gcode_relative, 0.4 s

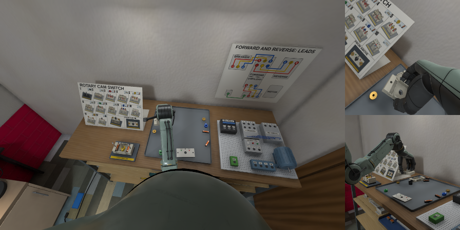R 606 192 96, 1 0 -100, 95 31 1, 51, tips 20 23 148, 27 93 150, 5 93 150, -16 87 146. Base. Camera 103 15 833, 60 13 -79, 21 -98 0

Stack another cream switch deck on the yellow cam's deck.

G91 G1 X-54.1 Y49.7 Z23.3 A-0.3 B0.0 C-4.3 S36.0
